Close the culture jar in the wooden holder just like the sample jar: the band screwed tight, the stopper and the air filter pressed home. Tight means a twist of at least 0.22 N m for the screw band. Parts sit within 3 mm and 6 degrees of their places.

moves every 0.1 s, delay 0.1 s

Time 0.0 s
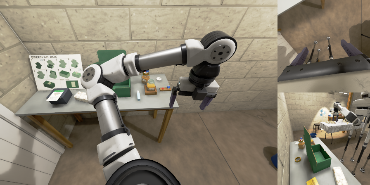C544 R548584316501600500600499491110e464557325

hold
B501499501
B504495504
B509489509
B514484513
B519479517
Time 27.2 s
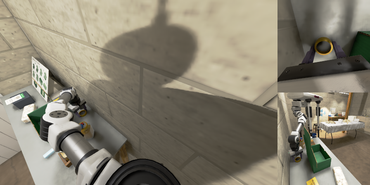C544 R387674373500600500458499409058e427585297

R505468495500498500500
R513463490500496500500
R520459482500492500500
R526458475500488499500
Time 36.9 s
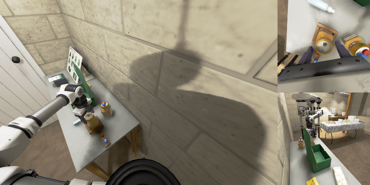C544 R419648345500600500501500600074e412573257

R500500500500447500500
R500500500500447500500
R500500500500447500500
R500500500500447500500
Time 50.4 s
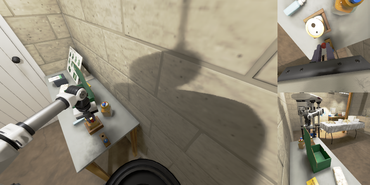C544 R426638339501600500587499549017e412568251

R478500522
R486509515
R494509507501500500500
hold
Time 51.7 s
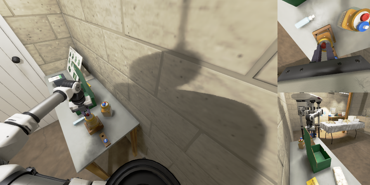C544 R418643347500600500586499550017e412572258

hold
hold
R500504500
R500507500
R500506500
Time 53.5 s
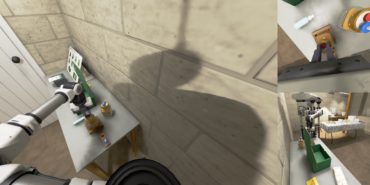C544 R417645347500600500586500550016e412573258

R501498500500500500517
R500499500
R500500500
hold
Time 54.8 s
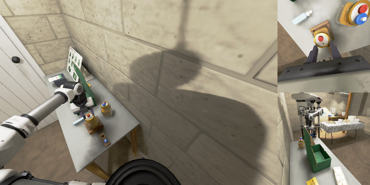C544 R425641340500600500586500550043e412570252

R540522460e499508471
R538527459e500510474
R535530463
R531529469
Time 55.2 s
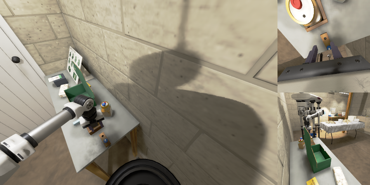C544 R441652323500600500586500550043e412574240

R523526477
R515520485
R508511493
hold
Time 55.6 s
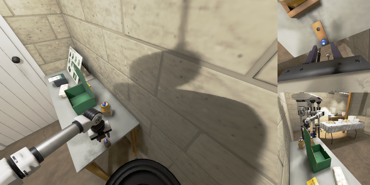C544 R448661316500600500586500550043e412578237

hold
R500500500
R500502500
R499509500
R498516500
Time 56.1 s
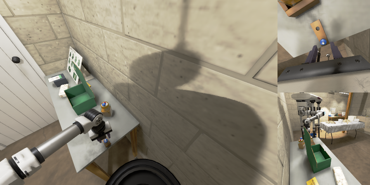C544 R448663316500600500586500550043e412579238

R498519500
R499518500500500500476
R499511500
R499504500
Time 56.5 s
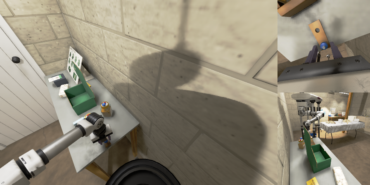C544 R448670316500600500586500550043e412582238

R499501500
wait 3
R500500500500500500495
hold
hold
R500489501
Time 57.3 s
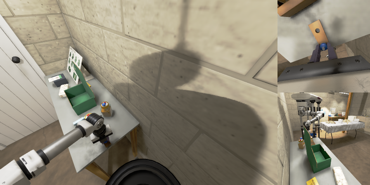C544 R448670316500600500586500550024e412582238

R498476502
R494467505e501485497
R489462510
R482460519
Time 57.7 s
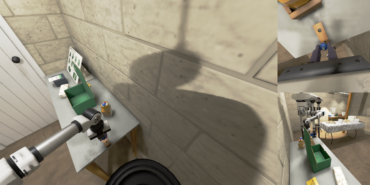C544 R445656318500600500586500550024e412575237

R475460528
R469463534
R467466536
R469473535
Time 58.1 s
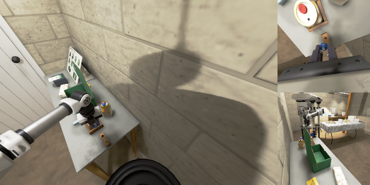C544 R433640332501600500586499550024e412568245

R473481531
R477490525
R482497518
R490501509
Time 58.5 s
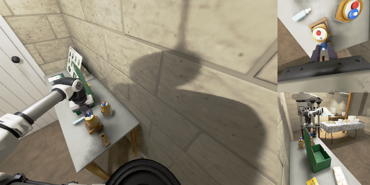C544 R423634343501600500586500550024e413567254

R496501502
hold
hold
R500505500
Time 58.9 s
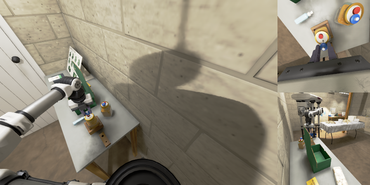C544 R421635344500600500586500550024e413567254

R499509500
R499511500
R500511500
R500511500
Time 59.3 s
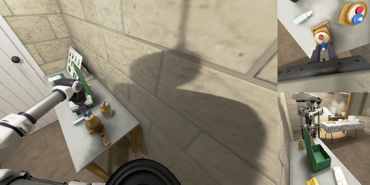C544 R421639344500600500586500550024e412569255

R500510500
R500506501
hold
hold
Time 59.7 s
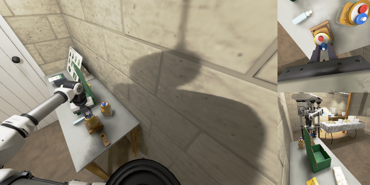C544 R421641344500600500586500550024e412570255

R499502500
R499501500
R499501499
R499502499
R499503499
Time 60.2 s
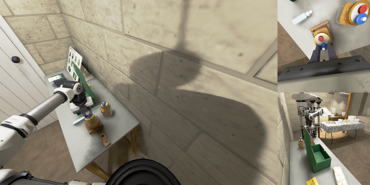C544 R421641344500600500586500550024e412570255

R499504499
hold
hold
hold
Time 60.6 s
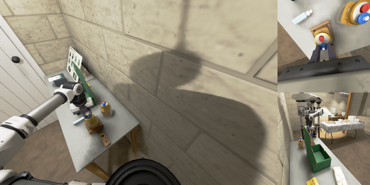C544 R421642343500600500586500550024e412571254

hold
hold
R500503500
R500506500
R500506500
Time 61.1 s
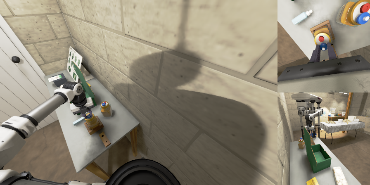C544 R421642343500600500586500550024e412571254

hold
hold
R500499500
R499497500
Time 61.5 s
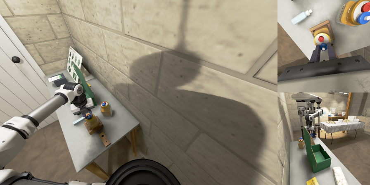C544 R421643343500600500586500550024e412571254

R499496500
hold
hold
hold
R500499500501500500517
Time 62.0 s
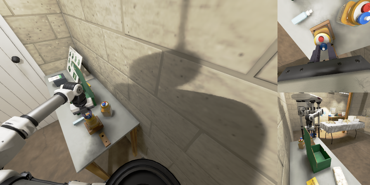C544 R421642343500600500586500550024e412571254

R500500499
hold
hold
hold
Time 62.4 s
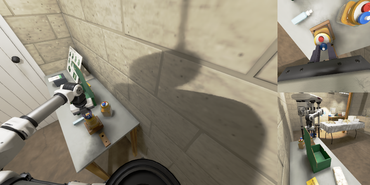C544 R421642343500600501586499550038e412571254

hold
hold
hold
R501482500
R501462498
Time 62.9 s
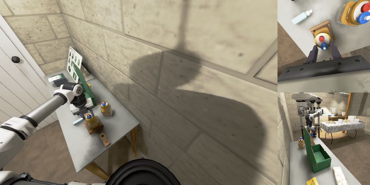C544 R421640343500600501586499550041e412569253

R505454489
R509457480
R512464473
R513472470
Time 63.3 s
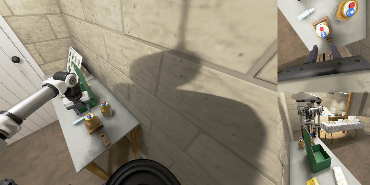C544 R424621335500600501586499550041e414560245

R512480474
R510487481
R506494490
hold
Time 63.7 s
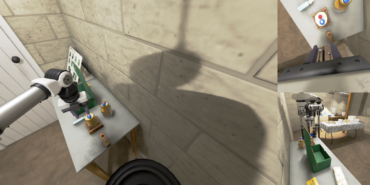C544 R428615327500600501586499550041e415556237

hold
hold
hold
hold
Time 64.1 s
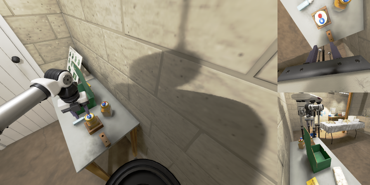C544 R428615327500600501586499550041e415556237

hold
hold
hold
hold
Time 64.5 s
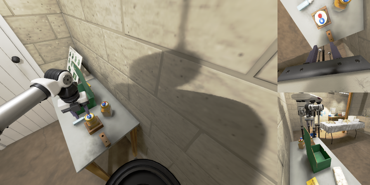C544 R428615327500600501586499550041e415556237

hold
hold
hold
hold
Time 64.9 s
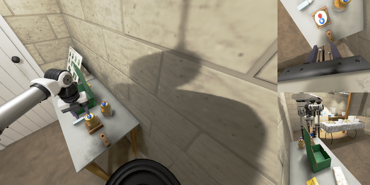C544 R428615327500600501586499550041e415556237

done
